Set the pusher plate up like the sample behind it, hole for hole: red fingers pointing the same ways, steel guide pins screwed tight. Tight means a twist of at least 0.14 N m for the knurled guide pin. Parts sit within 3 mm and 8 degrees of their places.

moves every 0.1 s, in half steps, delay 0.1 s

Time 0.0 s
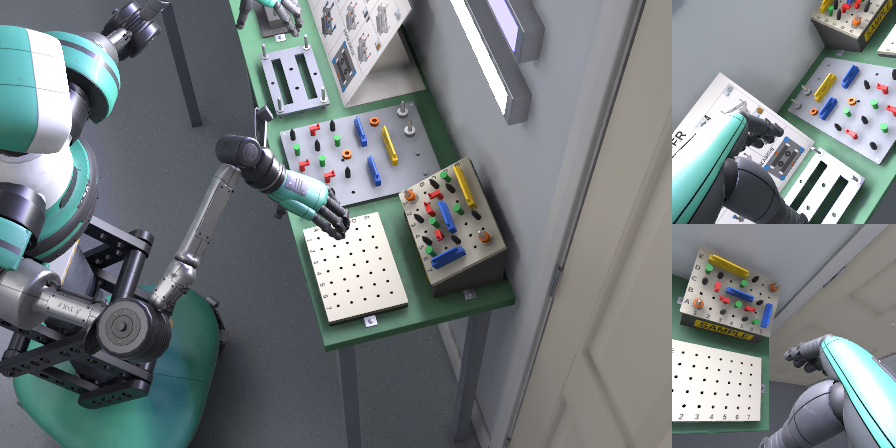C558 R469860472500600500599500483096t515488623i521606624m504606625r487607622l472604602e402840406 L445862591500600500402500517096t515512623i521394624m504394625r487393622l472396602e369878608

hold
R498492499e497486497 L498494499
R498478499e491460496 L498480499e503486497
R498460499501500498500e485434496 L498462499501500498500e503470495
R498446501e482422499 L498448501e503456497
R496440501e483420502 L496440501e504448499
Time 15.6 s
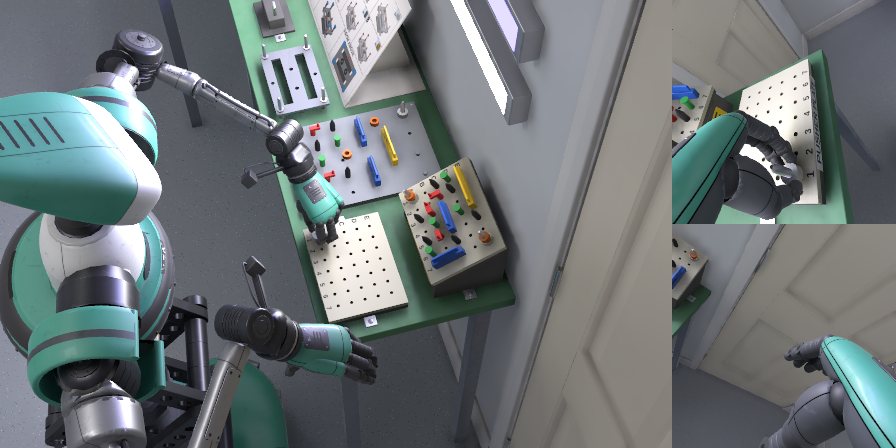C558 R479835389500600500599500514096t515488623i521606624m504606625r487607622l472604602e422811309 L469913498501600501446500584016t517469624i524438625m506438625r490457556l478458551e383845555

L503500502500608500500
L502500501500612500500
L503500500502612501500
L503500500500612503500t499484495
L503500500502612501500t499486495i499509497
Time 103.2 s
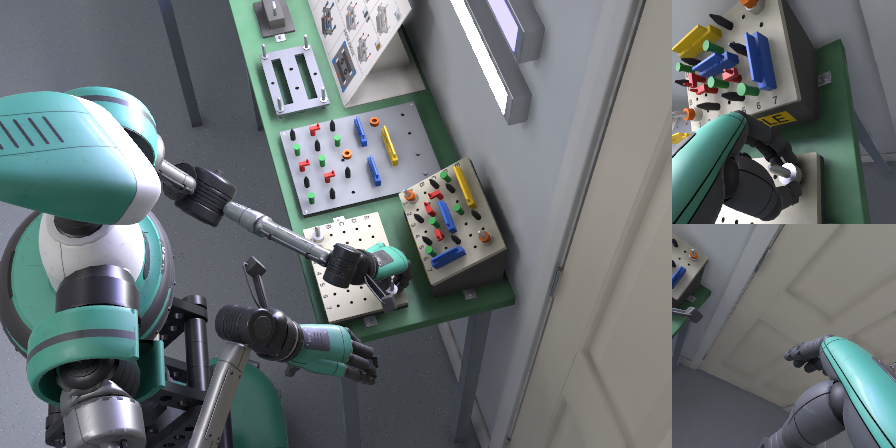C558 R479835389500600500599500514096t515488623i521606624m504606625r487607622l472604602e422811309 L505914465501600501419502442016t516470624i524439625m506438625r490459562l479461555e417879497

L499498502498622499500t500484495r500500497l500500498
L499498502498620499500
L499500502498618499500r500499497l500499498
L499500502497618500500
L499500502497616500500
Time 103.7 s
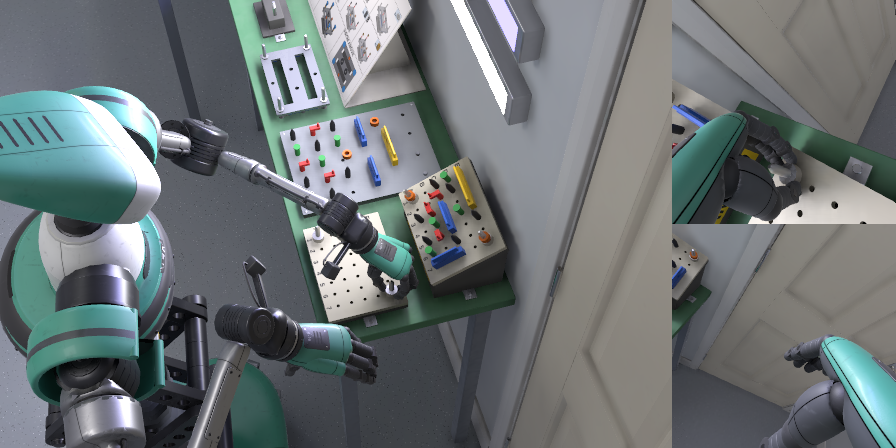C558 R479835389500600500599500514096t515488623i521606624m504606625r487607622l472604602e422811309 L505914465501600501409501541016t515469624i524439625m506438625r490459558l479460552e413872522

L500500503497614500500r499499499l500499499
L500500503497616500500
L500500503499620502500
L502500501497622500500t500485495r500499499
L502500501497622500500
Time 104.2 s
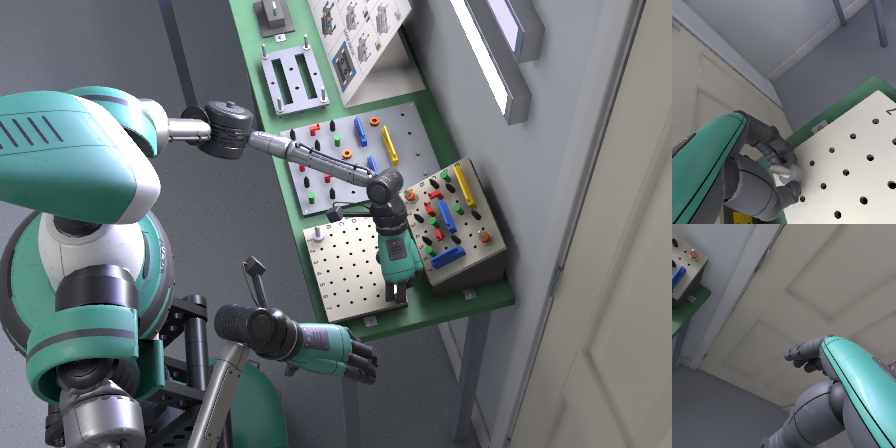C558 R479835389500600500599500514096t515488623i521606624m504606625r487607622l472604602e422811309 L505914465500600500487500599016t515469624i524438625m506438625r490458557l478459551e427861523

L500498500499614502500
L500498500500604500500
L500498500500586500500t500491498i499506499m500505499
L500498500500552500500t500498500i500501500m500501500
Lt500501500i500499500m500499500
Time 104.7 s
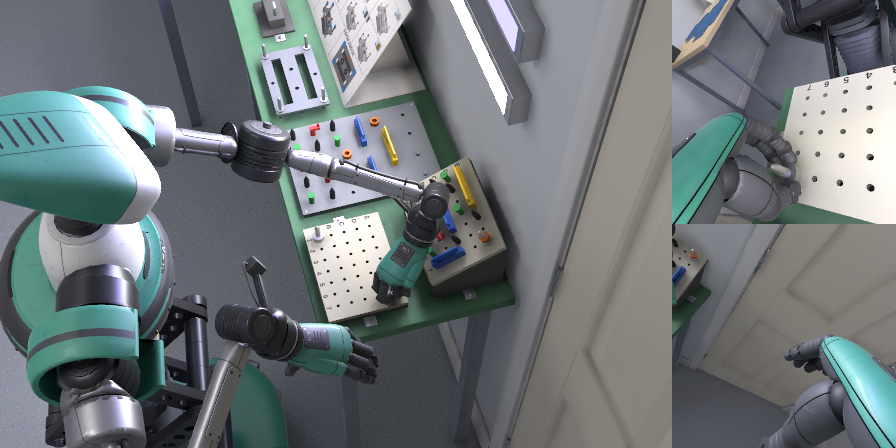C558 R479835389500600500599500514096t515488623i521606624m504606625r487607622l472604602e422811309 L505914465499600498568502573017t515470624i524438626m506438625r490457556l478459551e446849500

Lt500501500i500498500m500498500
Lt500501499i500498499m500498499
Lt500502500i500497500m500497500
Lt500506500i500493500m500492500r500501502l500501502
Li500493500m500493500r500501504l500501503
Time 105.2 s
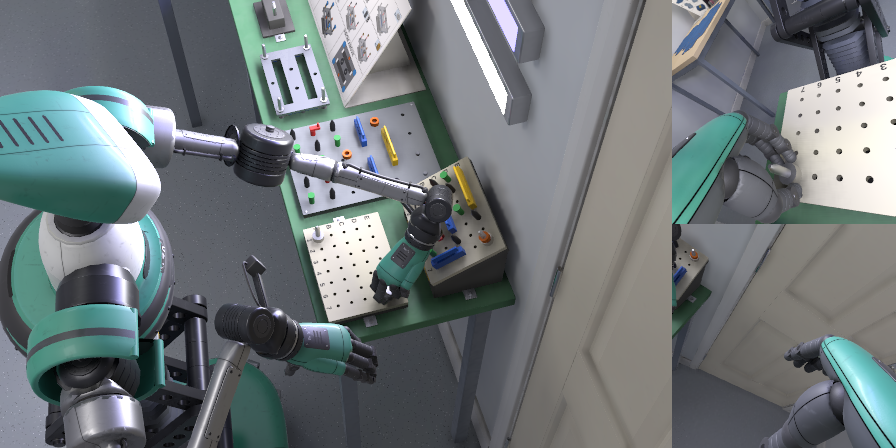C558 R479835389500600500599500514096t515488623i521606624m504606625r487607622l472604602e422811309 L505914465499600499571502571023t515472624i524435625m506434625r490457556l478459551e448846496

Lr500503505l501503504
L500498500500490500500m500499500r500501506l501501505
L500496500500458500500
L499494502500426500500r500499503l500500503e450546598
L498494503500402500500r500500502
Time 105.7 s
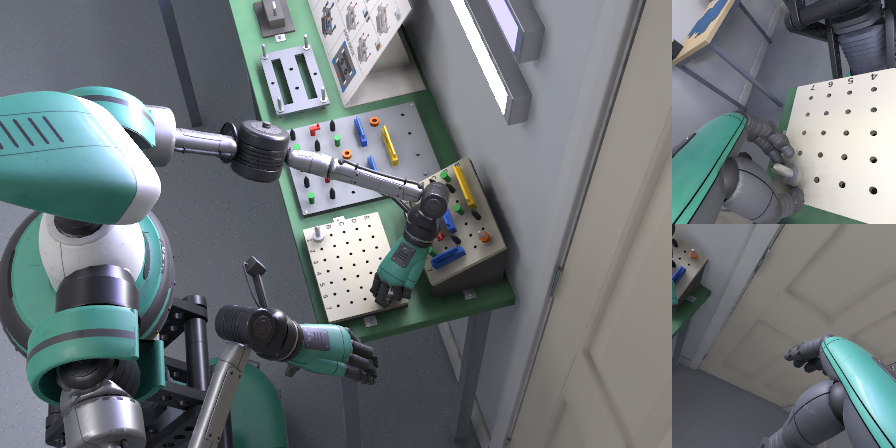C558 R479835389500600500599500514096t515488623i521606624m504606625r487607622l472604602e422811309 L506914465499600499557501582034t515477624i524429625m506428625r490459564l479461557e446849501

L496496502500388500500r500500502l500500502
L497498500498382499500
L498498499498382499500r500500501
L497498498498384499500e420536549
L497498498498386499500e428540525
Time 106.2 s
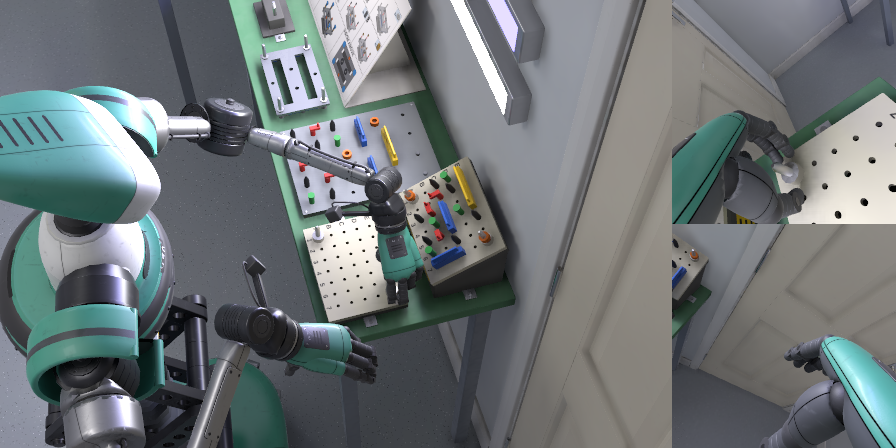C558 R479835389500600500599500514096t515488623i521606624m504606625r487607622l472604602e422811309 L505913466500600500464500593034t515478624i524429625m506428625r490459566l479461560e427861524

L500498497498386499500
L500498497500386497500
L501500496500384497500t500497500i500503500m500504500
L501502496501380498500t500496500i500504500m500505500
L501504498501378498500i500504500m500505500
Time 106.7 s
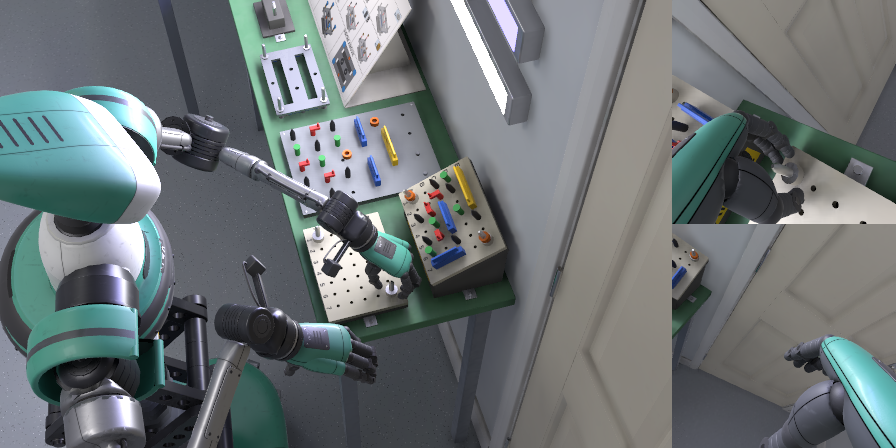C558 R479835389500600500599500514096t515488623i521606624m504606625r487607622l472604602e422811309 L505913465501600499402501520031t515476624i524430625m506430625r490460566l479461560e413871524

L501504498503378500500t500497500i499505500m500505500
L501504498503376500500t500497500i500505500m500505500
L501502498503376500500t500497500i500505500m500505500
L500500497503392500500t500497500i500505500m500505500
L500498497504436501500t500501500i500505500m500500499
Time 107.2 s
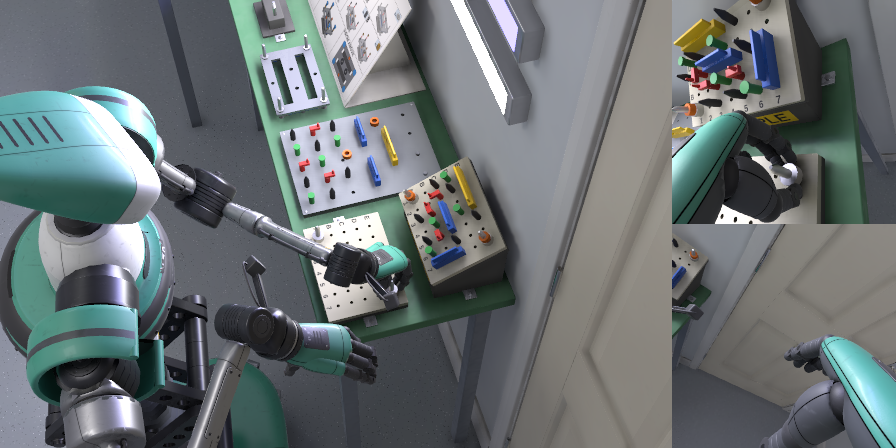C558 R479835389500600500599500514096t515488623i521606624m504606625r487607622l472604602e422811309 L505914465501600500435501424020t515473624i524437625m506438626r490460566l479461560e417879497

Lt500499500i499500500m500502499
L498500499502500501500t501493499i499503499m500506498r500500499l500500499
L497500500500518500500t501487497i499505498m500507498r500500497l501500497
L497500500500558500500e478508561
L499500502500598500500i499507498m500508497r500500497
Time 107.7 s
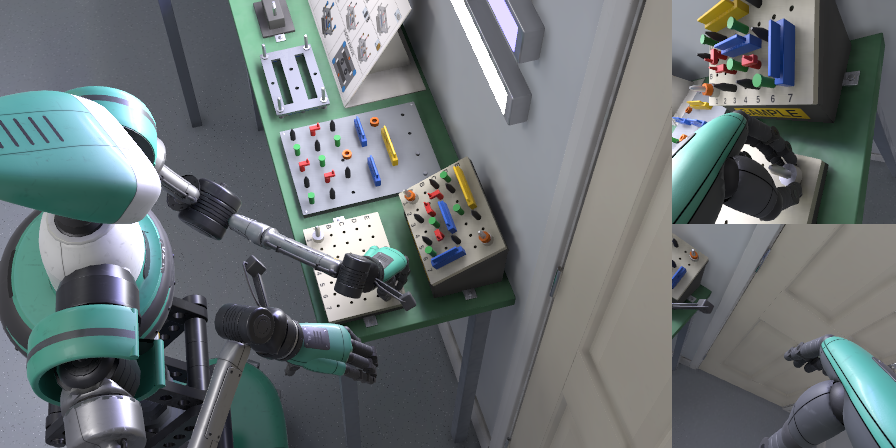C558 R479835389500600500599500514096t515488623i521606624m504606625r487607622l472604602e422811309 L505914465501600501442502418017t516471624i524439625m506438626r490460564l479461558e420878489

L497500500500618500500t500487497i499507498m499509497r500500497l501500497
L497500500500620500500t500486496i498508498e468482614
L497500500500620500500t500484495i498509497m499510496r500500497
L499500502499620502500r500500497l500500498
L499500502497618500500l500500498
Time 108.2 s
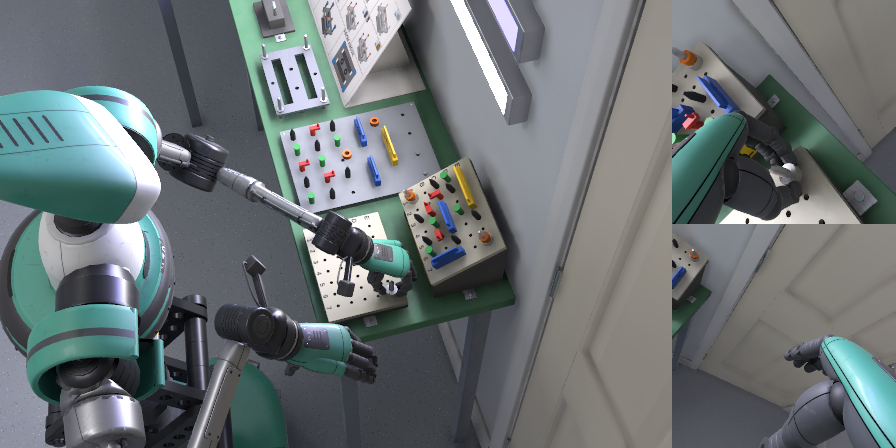C558 R479835389500600500599500514096t515488623i521606624m504606625r487607622l472604602e422811309 L505914465501600502400501506016t516470624i524439626m506439626r490460560l480461554e413876515

L498500503497616500500t499485495r500499497
L499500504497612500500l500499499
L500500503497610500500
L500500503497614500500
L502500504499618502500r499499499l500499499
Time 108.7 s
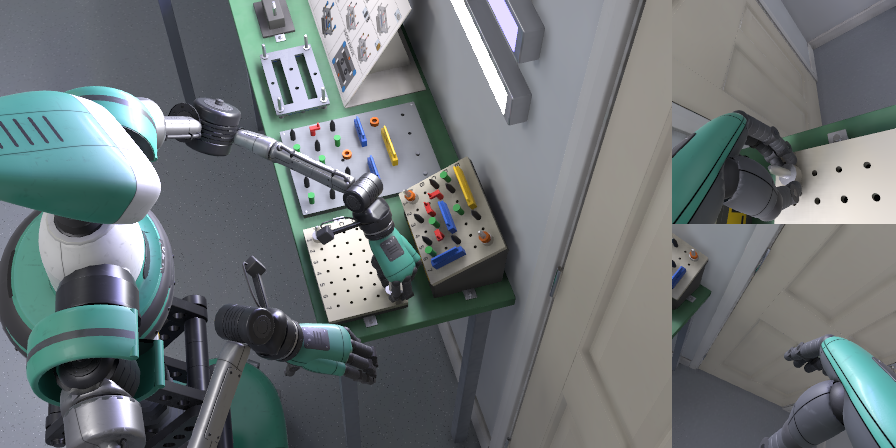C558 R479835389500600500599500514096t515488623i521606624m504606625r487607622l472604602e422811309 L505914465501600500450500587016t516470624i524439625m506439626r490459557l479460552e420864527

L502500504499620502500
L503500502499620502500
L502500501499614502500
L502500501500604500500
L502500501500582500500t499491498i499505499m500506498r500499500
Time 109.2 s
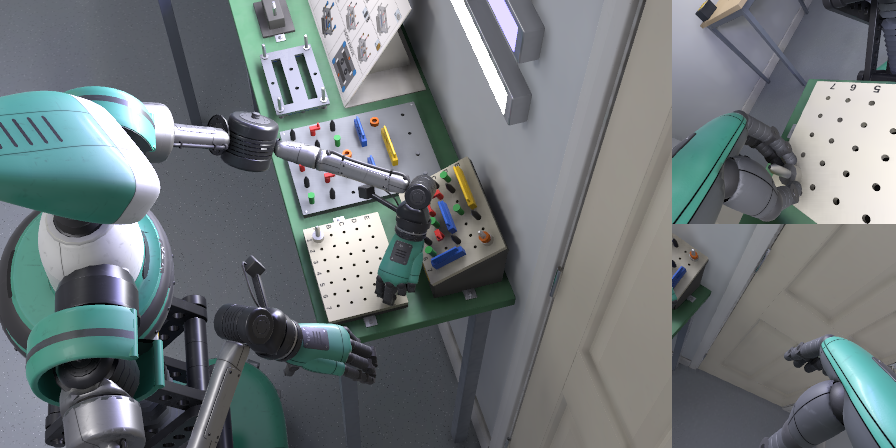C558 R479835389500600500599500514096t515488623i521606624m504606625r487607622l472604602e422811309 L505914465500600499547501588016t516470624i524439625m506439626r490458556l478459551e441854510

L502500501502548501500t500499500i500501500m500501500r500500499
Lt500501500i500499500m500499500r500501500
L502500501502504501500t500502500i500499500m500498500r500501500
Lt499502500i500498500m500498500
Lt499503500i500498500m500498500r500499500
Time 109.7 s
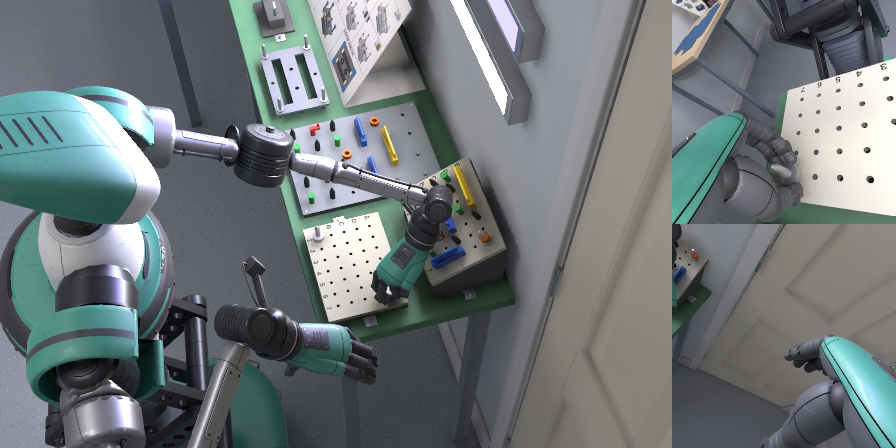C558 R479835389500600500599500514096t515488623i521606624m504606625r487607622l472604602e422811309 L505914465499600499571502570020t516472624i524437626m506437626r490459556l478459551e448846496

Lt499506500i500492499m500491499r500500503l500501502
Lt499505500i499491499m500490499r500501503l500502505
Li500494499m501493499r500501507
L498498499500480500500i500498500m501499500
L498494499500446500500r500501503l501500502
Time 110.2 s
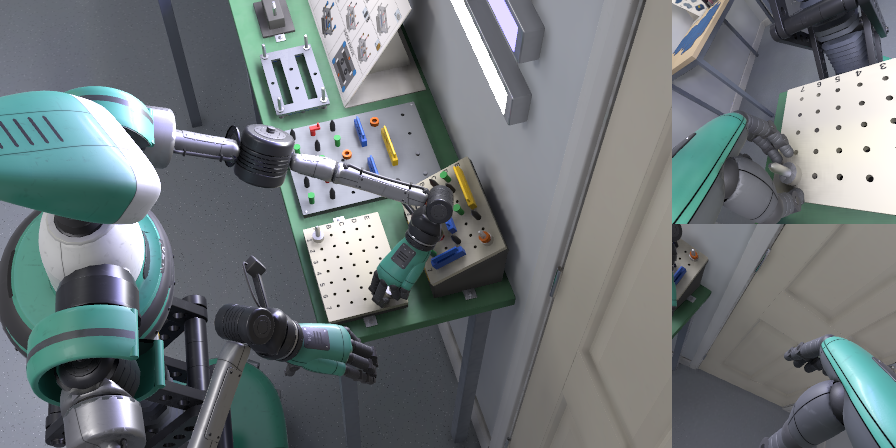C558 R479835389500600500599500514096t515488623i521606624m504606625r487607622l472604602e422811309 L506914465499600499570501571035t515478624i524428625m506427625r490460561l478461556e449846495

L498492503500418500500r500500502l501500502
L496492505500398500500i500501500r500500502
L498496503498384499500r500500502l500500502e413550604
L497498500498380499500r500500502
L497498498498382499500
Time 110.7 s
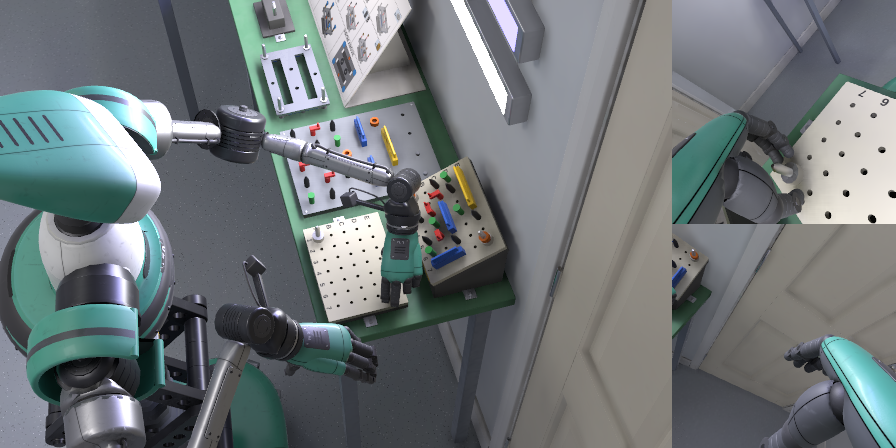C558 R479835389500600500599500514096t515488623i521606624m504606625r487607622l472604602e422811309 L505913466500600500497500600034t515478624i524429625m507428625r490460565l479461558e434858518

L498498496498386499500l500500501e421540541
L500498497498388499500e430546512
L498500499500386497500
L500498500500384497500
L500500497500382497500t500495500i500504500m500505500
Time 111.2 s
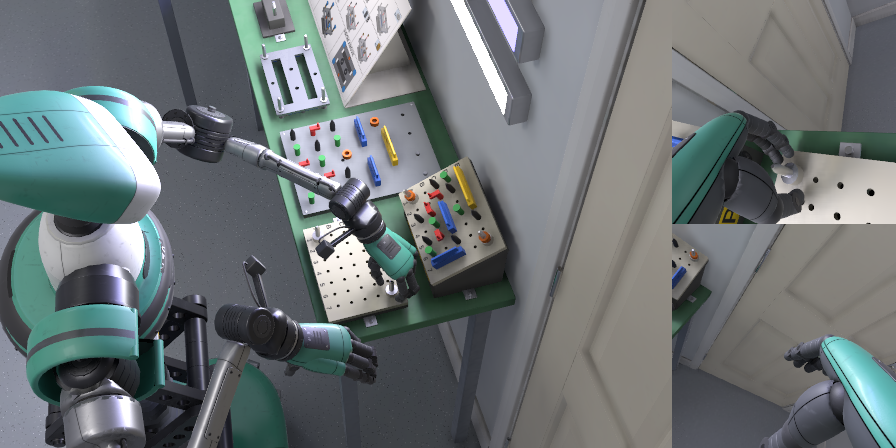C558 R479835389500600500599500514096t515488623i521606624m504606625r487607622l472604602e422811309 L505913466500600500415500552034t515478624i524429625m507428625r490460566l478461560e416868526

L502502497501380498500
L502504497503378500500i500504500m500505500
L501504498503376500500t500496500i500504500m500505500e523528394
L501504498503376500500t500496500i500504500m500505500e544506400
L501500498503376500500t500496500i500504500m500505500
